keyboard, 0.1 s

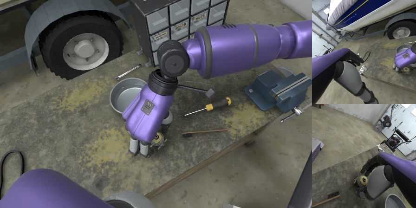R -81 729 246, 0 100 0, -66 0 -76, 71, tips 26 33 218, 42 131 219, 11 131 219, -17 71 116, -37 69 104. L -97 326 -10, 0 100 0, 96 0 -29, 168, tips 26 18 216, 37 -182 218, 7 -183 219, -22 -184 213, -49 -181 180. Camera 771, -10 87 48, 99 11 0

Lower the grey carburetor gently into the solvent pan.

R> x6 thumb 0 7 0 index 0 -5 0 middle 0 -5 0
